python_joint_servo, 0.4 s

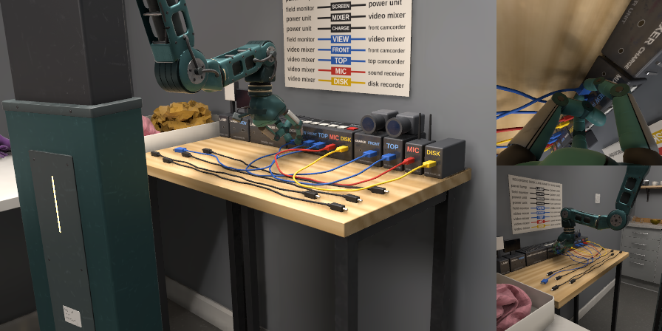R joints 5 8 92 0 -105 16, 496 -66 39, 54 -23 -81, 76 -28 59, 28, tips 0 29 107, 15 9 151, -17 10 152. Torso joints 773. Base. Camera -724 -786 355, 79 55 -26, 56 -83 -5
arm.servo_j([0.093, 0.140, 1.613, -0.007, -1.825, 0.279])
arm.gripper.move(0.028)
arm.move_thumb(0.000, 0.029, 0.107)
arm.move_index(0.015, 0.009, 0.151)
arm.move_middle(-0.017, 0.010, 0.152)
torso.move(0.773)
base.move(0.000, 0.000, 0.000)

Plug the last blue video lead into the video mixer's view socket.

arm.servo_j([0.096, 0.159, 1.588, -0.007, -1.820, 0.276])
arm.gripper.move(0.025)
arm.move_thumb(0.000, 0.030, 0.106)
arm.move_index(0.017, 0.010, 0.154)
arm.move_middle(-0.012, 0.007, 0.152)
